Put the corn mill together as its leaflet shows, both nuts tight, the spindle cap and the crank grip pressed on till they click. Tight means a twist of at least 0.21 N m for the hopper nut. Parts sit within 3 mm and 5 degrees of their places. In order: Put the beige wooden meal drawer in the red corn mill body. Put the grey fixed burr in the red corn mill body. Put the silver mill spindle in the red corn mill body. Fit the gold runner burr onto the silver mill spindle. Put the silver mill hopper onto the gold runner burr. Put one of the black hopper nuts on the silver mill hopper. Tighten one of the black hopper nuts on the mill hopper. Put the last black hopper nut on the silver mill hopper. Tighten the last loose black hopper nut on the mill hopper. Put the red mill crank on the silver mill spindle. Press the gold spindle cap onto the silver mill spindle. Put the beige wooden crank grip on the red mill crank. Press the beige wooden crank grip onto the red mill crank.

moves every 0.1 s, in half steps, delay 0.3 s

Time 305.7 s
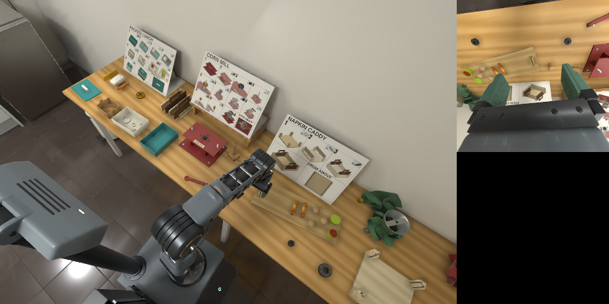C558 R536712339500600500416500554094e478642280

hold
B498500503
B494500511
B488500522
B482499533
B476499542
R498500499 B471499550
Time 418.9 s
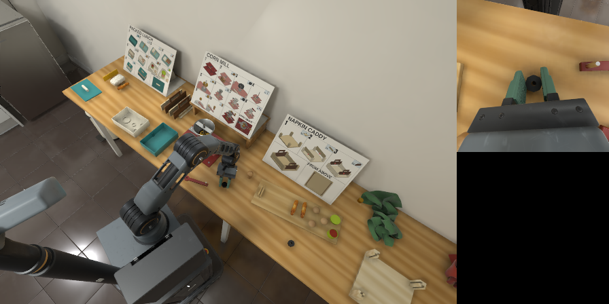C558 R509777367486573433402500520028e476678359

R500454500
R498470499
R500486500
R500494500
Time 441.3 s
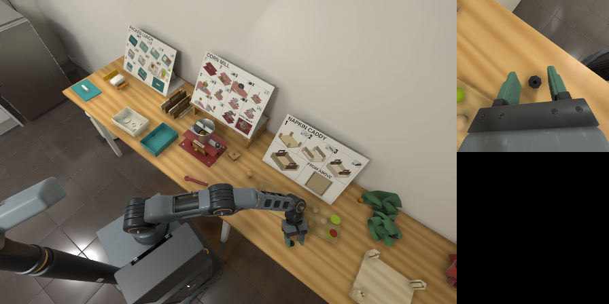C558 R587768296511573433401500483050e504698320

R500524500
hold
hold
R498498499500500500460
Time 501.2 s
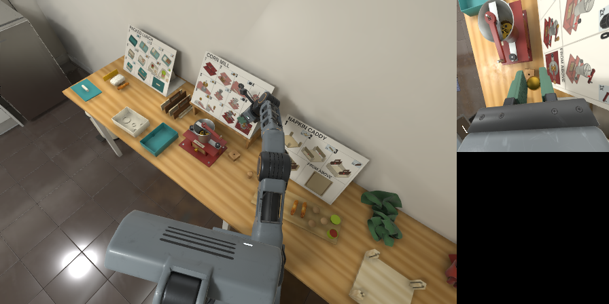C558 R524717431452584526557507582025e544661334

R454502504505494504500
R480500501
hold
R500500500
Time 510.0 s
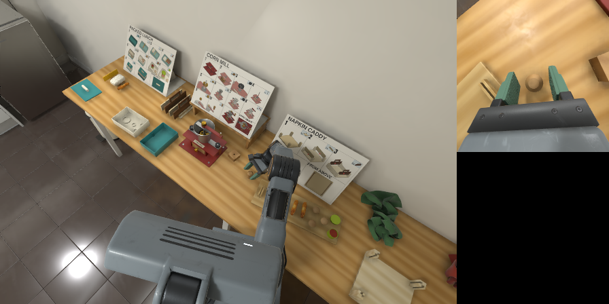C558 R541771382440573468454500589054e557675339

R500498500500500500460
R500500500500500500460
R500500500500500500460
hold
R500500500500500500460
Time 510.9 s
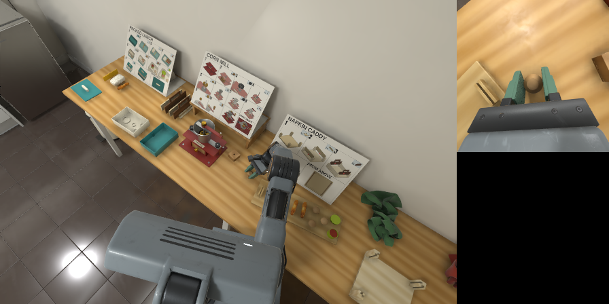C558 R541772382440573468454500589031e557676340

R502488501
R500476500
R498458499
R500446500
R500454500
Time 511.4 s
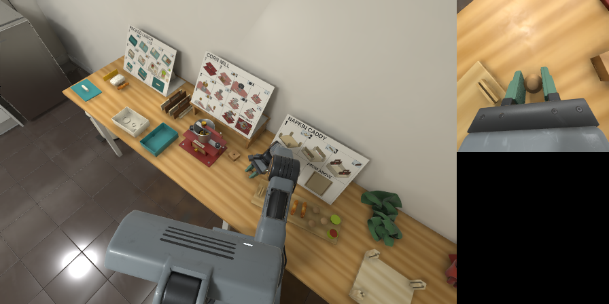C558 R541771382440573469454500589030e557675339

R500470500
R500484500
hold
R500500500
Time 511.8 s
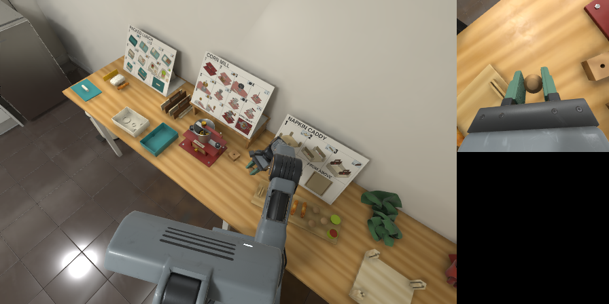C558 R541761382440573469454500589030e556669337

hold
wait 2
R495492513500502500500
R486480531501506498500
R471460553501512496500
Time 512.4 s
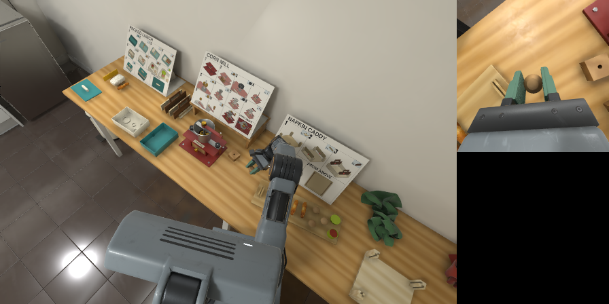C558 R541760382440573468454500589030e556667336

R459442570501518496500
R449428577501520496500
R444422575501520498500
R438418568502520501500
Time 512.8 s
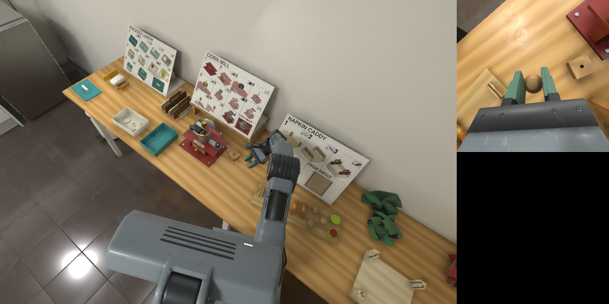C558 R538755389439574472458500591030e554668337

R434412562501520503500
R433410554501518503500
R435412546500516504500
R444426534500514504500
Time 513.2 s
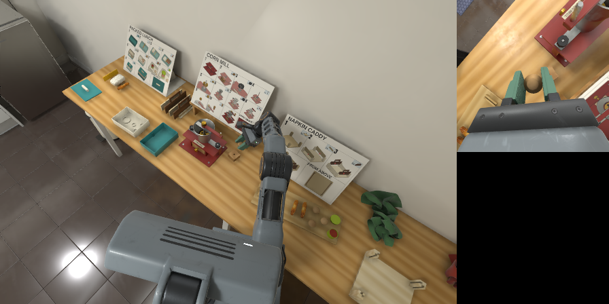C558 R524736407437575483474500596030e547667337

R455446523500510504500
R470472512499506504500
R485496505
hold
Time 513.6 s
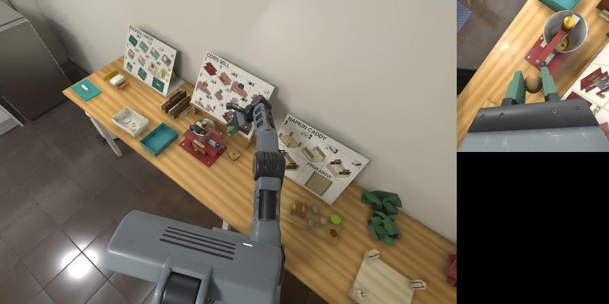C558 R511718416434574490485500599030e541666337

hold
hold
hold
hold
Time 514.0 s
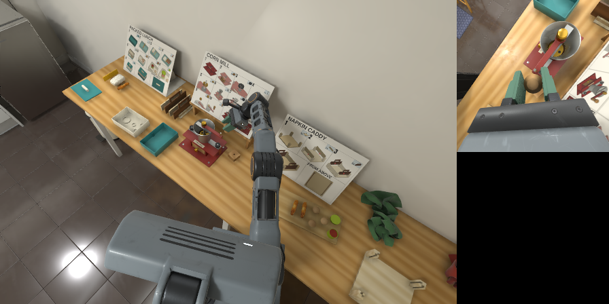C558 R508717417432573491487500599030e540667338

hold
R500500500
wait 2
R492502499500500500509
R482506497
R478506496
R476506495
R477506498502500501509
R479506499502500501509
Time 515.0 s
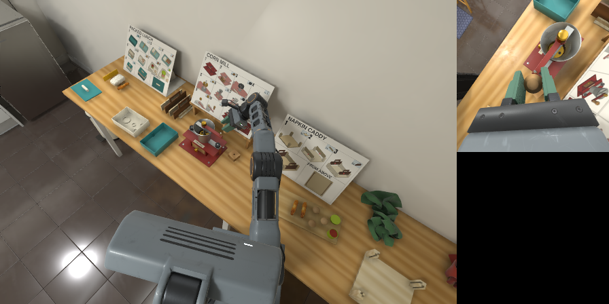C558 R506717417432573491487500599030e539667338

R488502498500500500509
hold
R502500501500500500509
hold
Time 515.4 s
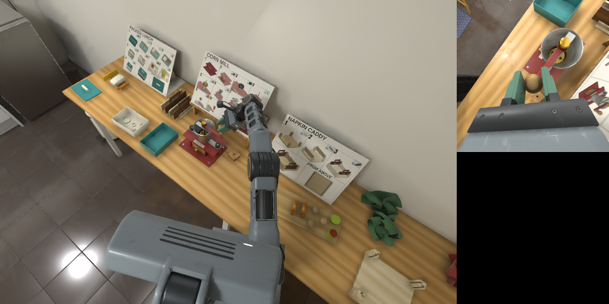C558 R501719416432573491486499599031e537666337

R500500500
hold
hold
R500506500
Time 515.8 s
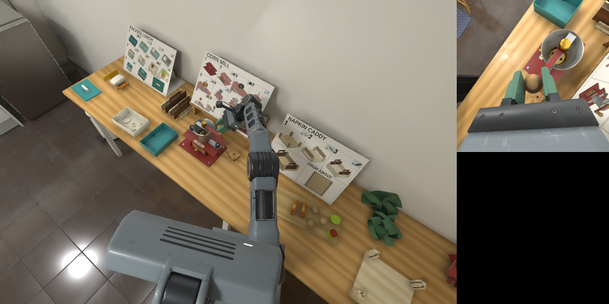C558 R500719416432573491487500599031e537666337

R502514501
R502520501
R500520500
R500518500
R500516500
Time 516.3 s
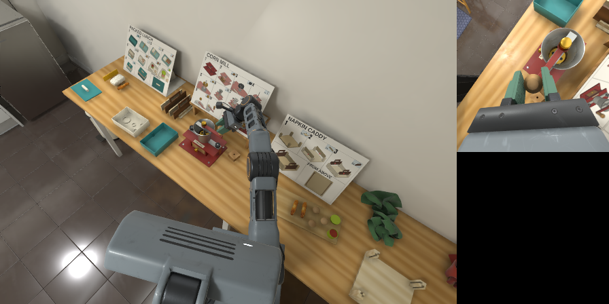C558 R500721416432573491487500599031e537666338

R500510500
hold
hold
hold
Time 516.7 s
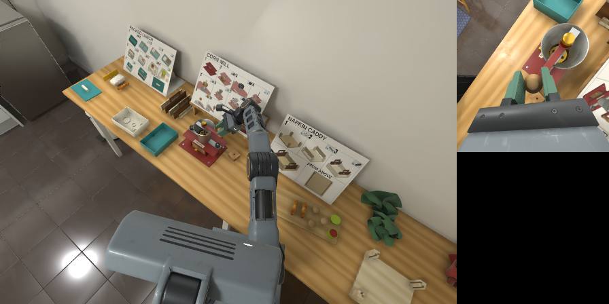C558 R500725416432573491487500599031e537668338

hold
R502500501500500500523
hold
hold
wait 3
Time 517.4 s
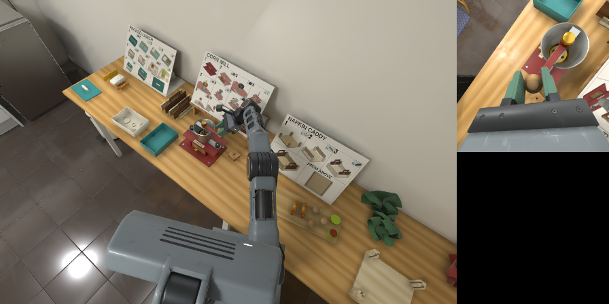C558 R501725416432573491487500599031e537668338

hold
hold
hold
hold
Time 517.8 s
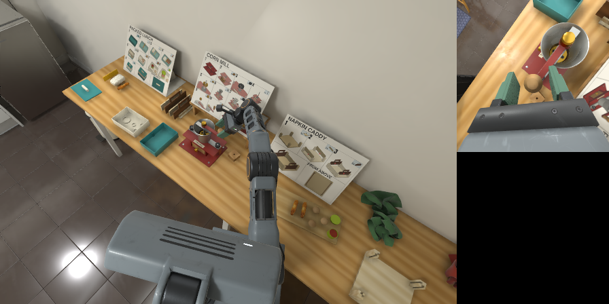C558 R501725416432573491487500599054e537668338

R498484499
R499464497
R501442498
R504430501501500503526
R509444505507494505500
R514466508514490508500
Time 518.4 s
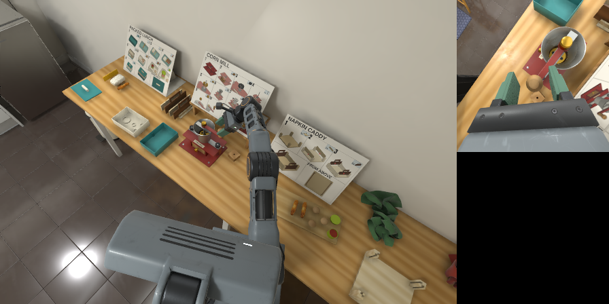C558 R500720416432573491487500599054e537667338

R522498510521484512500
R530526511528480515500
R540550513539476517500
R543562512546476520500
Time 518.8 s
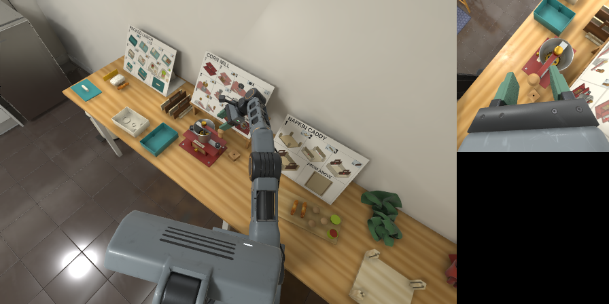C558 R503709417430571493481491598061e538664336

R537556510547478522500
R531542509549480523500
R521524508548484525500
R515510506550488527500
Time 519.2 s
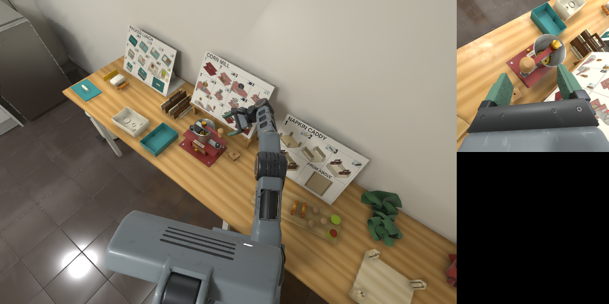C558 R511720420421561500469459586080e543667338

R507502503550490527500
R499502497550490527500
R490506492550490527500
R484512485550488527500
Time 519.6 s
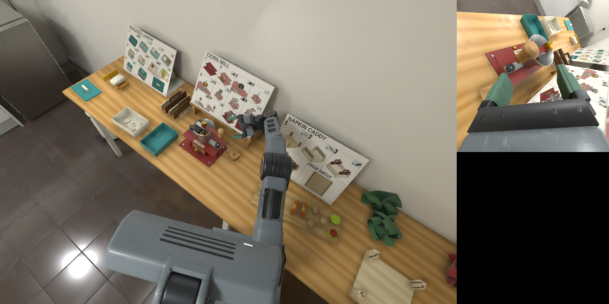C558 R515725421410543510472425560080e548670339

R479516481550488527500
R476518478547492529500
R481514482538496523500
R490510488527498514500
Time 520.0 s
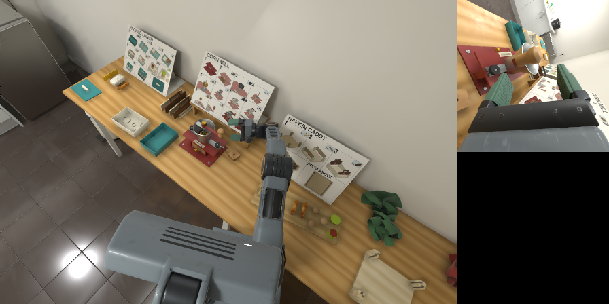C558 R513727419403518514486404526080e550673340

R496506494514498508500
hold
R498500499
hold
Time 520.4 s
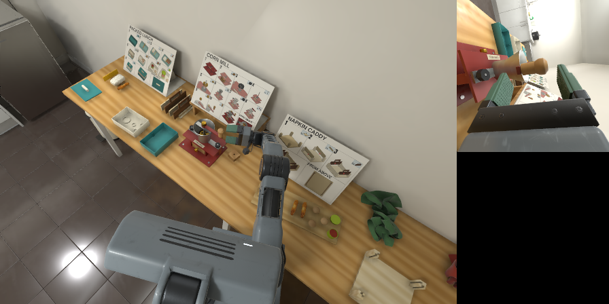C558 R509729416401500514500400500080e549678342

hold
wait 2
R491498501
R480498503
R468496505
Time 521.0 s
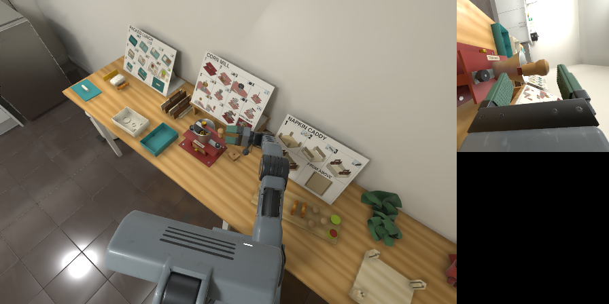C558 R509730416401500513500400500080e549679342

R466496506
R468496505
R474498505
R486498503
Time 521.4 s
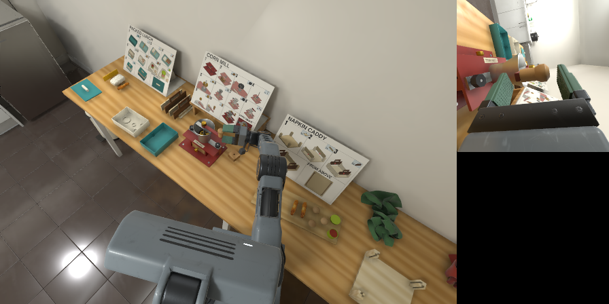C558 R504729416401500513500400500080e547678342

hold
hold
hold
R497500501498500499460
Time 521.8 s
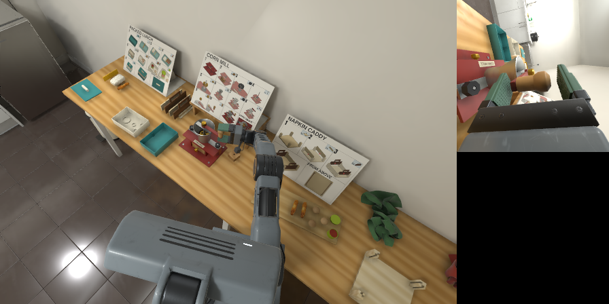C558 R500729417401500513500400500080e544679343

R493500502500500500460
R494500500500500500460
R498500499
R502500501500500500460
R502500501500500500460
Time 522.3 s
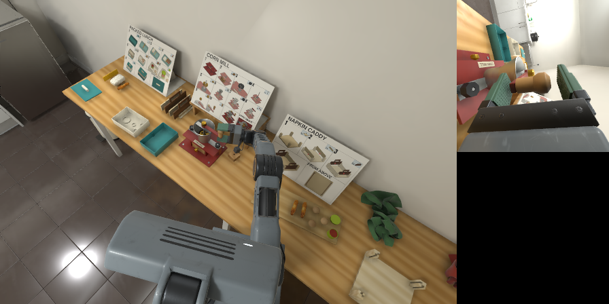C558 R499729417401500513500400500076e544679343

R500496500500500500460
R500496500500500500460
R500498500502500501460
hold
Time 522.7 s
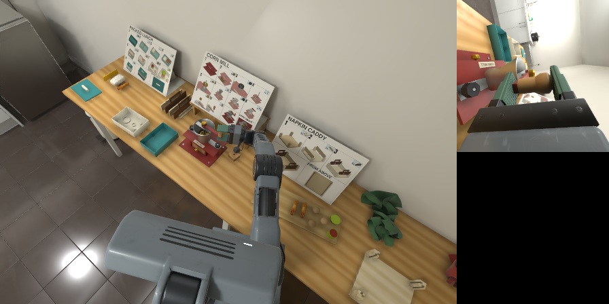C558 R499729417401500513500400501058e544679343

R500498500
R499498502
hold
R497498501
hold
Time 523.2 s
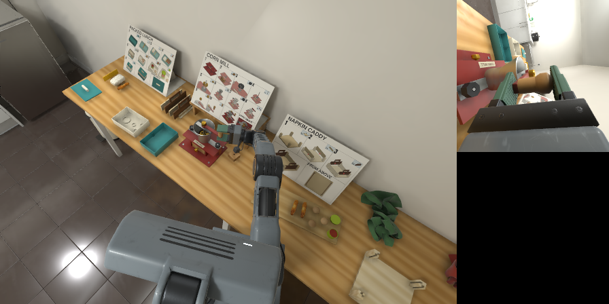C558 R499729417401501513499400500058e544679343

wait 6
R500498500501500503520
hold
hold
hold
hold
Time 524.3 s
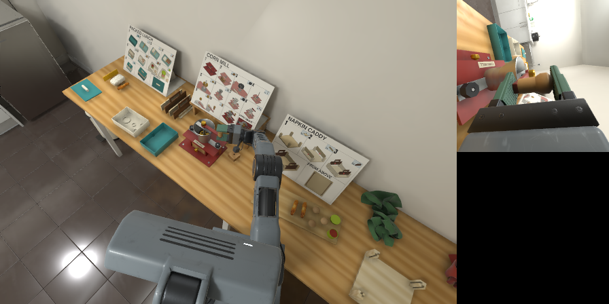C558 R498729418401501513499400501058e543679343

hold
hold
hold
R515500499
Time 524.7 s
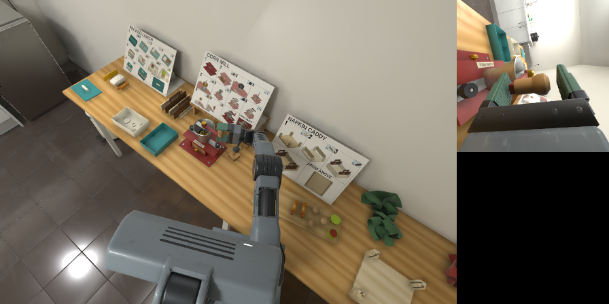C558 R498728418401500513500400500078e543679343

R531500497
R548496492
R559492490500500500516
R572486491
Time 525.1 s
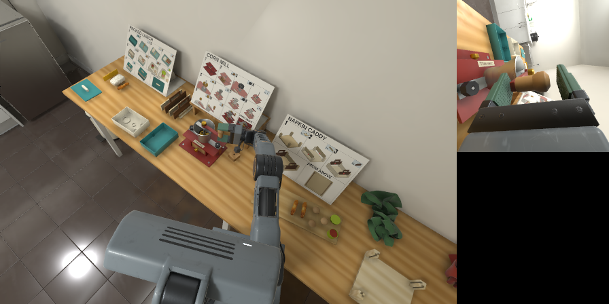C558 R500729418401500513500400500078e544679343

R579480489
R580474487
R576474490
R559480492
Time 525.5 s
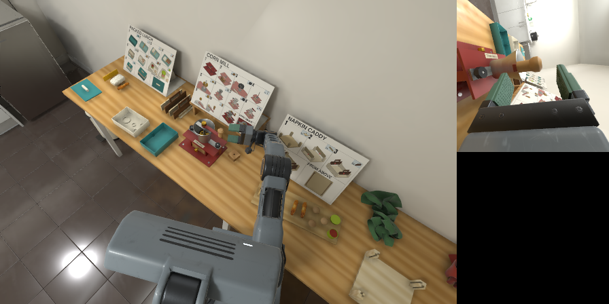C558 R514726416401500513500400500078e551678342

R538488495
R516494497
R504498500
hold
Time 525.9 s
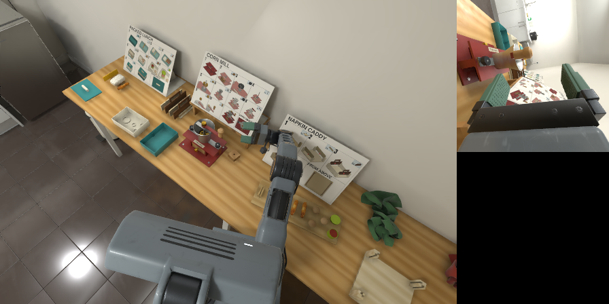C558 R529722413401500513500400500094e558675339

hold
hold
hold
hold
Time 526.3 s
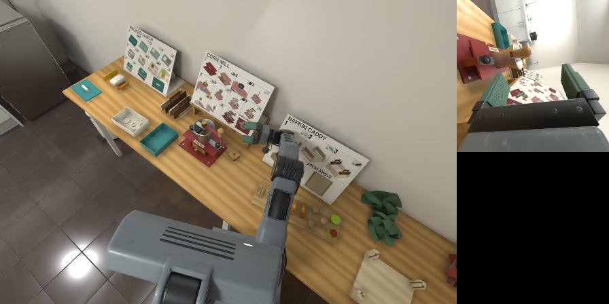C558 R530721413401500513500400500094e560675339

hold
hold
hold
hold
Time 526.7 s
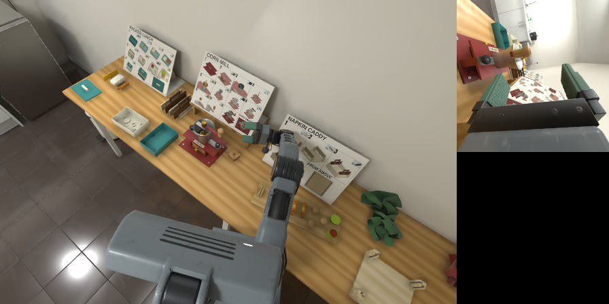C558 R530721413401500513500400500094e559675339

done
